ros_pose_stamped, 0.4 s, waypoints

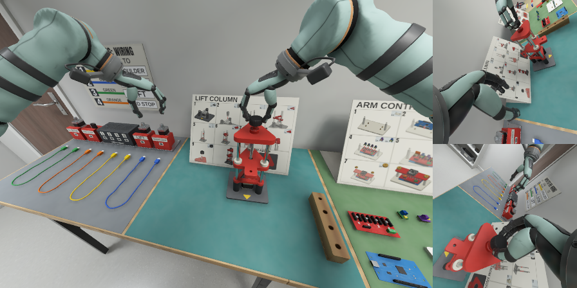R 540 4 290, 4 -1 -100, 25 97 0, 28, tips 13 19 104, 20 59 105, 6 59 105. L 530 303 294, 4 3 -100, -64 77 0, 46, tips 13 -10 104, 20 -68 106, 5 -69 106. Base. Camera 191 22 463, 77 20 -60, 22 -97 -4
right_pose: {position: {x: 0.5401, y: 0.0039, z: 0.2902}, orientation: {x: 0.124, y: 0.992, z: -0.003, w: 0.022}}
right_gripper: {position: 0.0276}
right_thumb: {thumb_x: 0.0130, thumb_y: 0.0191, thumb_z: 0.1040}
right_index: {index_x: 0.0196, index_y: 0.0594, index_z: 0.1051}
right_middle: {middle_x: 0.0057, middle_y: 0.0592, middle_z: 0.1052}
left_pose: {position: {x: 0.5296, y: 0.3028, z: 0.2940}, orientation: {x: -0.340, y: 0.940, z: 0.010, w: 0.025}}
left_gripper: {position: 0.0456}
left_thumb: {thumb_x: 0.0129, thumb_y: -0.0103, thumb_z: 0.1044}
left_index: {index_x: 0.0204, index_y: -0.0683, index_z: 0.1056}
left_middle: {middle_x: 0.0052, middle_y: -0.0687, middle_z: 0.1058}
base: {forward: 0.0000, left: 0.0000, turn_left: 0.000}

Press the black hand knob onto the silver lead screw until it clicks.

right_pose: {position: {x: 0.5398, y: 0.0036, z: 0.2788}, orientation: {x: 0.124, y: 0.992, z: -0.003, w: 0.022}}
right_gripper: {position: 0.0127}
right_thumb: {thumb_x: 0.0138, thumb_y: 0.0318, thumb_z: 0.1011}
right_index: {index_x: 0.0189, index_y: 0.0541, index_z: 0.1041}
right_middle: {middle_x: 0.0055, middle_y: 0.0516, middle_z: 0.1030}
left_pose: {position: {x: 0.5297, y: 0.3027, z: 0.2939}, orientation: {x: -0.340, y: 0.940, z: 0.010, w: 0.025}}
left_gripper: {position: 0.0460}
left_thumb: {thumb_x: 0.0127, thumb_y: -0.0104, thumb_z: 0.1043}
left_index: {index_x: 0.0203, index_y: -0.0691, index_z: 0.1055}
base: {forward: -0.0001, left: 0.0000, turn_left: 0.000}
